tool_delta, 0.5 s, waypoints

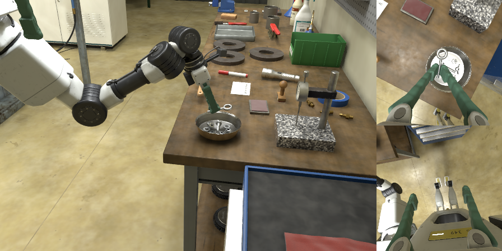R -291 174 556, 0 100 0, -16 0 -99, 124. L 91 515 1000, 39 92 8, 20 0 -98, 5. Camera 593, 1 50 86, 100 -1 0

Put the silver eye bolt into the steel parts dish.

R500500500 L463548515503496489495
